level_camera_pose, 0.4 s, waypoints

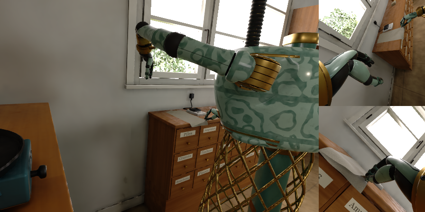R 318 306 1093, -48 67 56, -44 -74 51, 0, tips 13 33 106, 19 40 105, 3 40 106. L -46 53 813, 0 100 -1, -12 -1 -99, 46, tips 13 -9 105, 17 -69 105, 3 -69 105. Camera 1088, 2 22 97, 100 -7 0
R580576523452567556456426551000t500500500i500500500m500500500 L489513453500600499488499401046t500500500i500500500m500500500

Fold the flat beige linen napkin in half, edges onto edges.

R580570522452567556456426551000t502520492i497487494m501493496 Lm500499500
